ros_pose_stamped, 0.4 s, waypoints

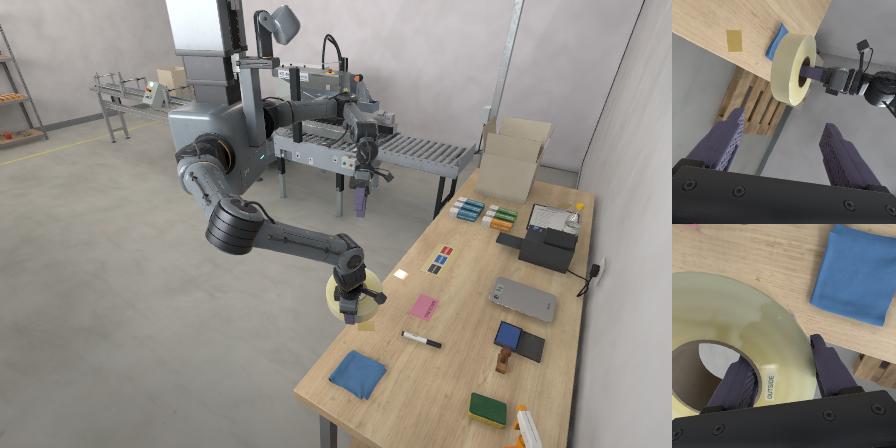R 473 -280 1087, 0 32 -95, 1 -95 -32, 55. L 449 -8 1283, 0 -70 -72, 0 -72 70, 80. Base. Camera 586 -1080 1898, -17 83 -53, 98 20 0
right_pose: {position: {x: 0.4731, y: -0.2795, z: 1.0874}, orientation: {x: -0.987, y: -0.004, z: 0.000, w: 0.160}}
right_gripper: {position: 0.0551}
left_pose: {position: {x: 0.4493, y: -0.0078, z: 1.2830}, orientation: {x: 0.926, y: 0.000, z: 0.001, w: 0.377}}
left_gripper: {position: 0.0803}
base: {forward: 0.0000, left: 0.0000, turn_left: 0.000}

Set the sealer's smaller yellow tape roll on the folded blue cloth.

right_pose: {position: {x: 0.4923, y: -0.3807, z: 1.0367}, orientation: {x: -1.000, y: -0.001, z: 0.000, w: 0.013}}
right_gripper: {position: 0.0351}
left_pose: {position: {x: 0.4497, y: -0.0079, z: 1.2830}, orientation: {x: 0.926, y: 0.000, z: 0.001, w: 0.377}}
base: {forward: 0.0001, left: 0.0003, turn_left: 0.000}
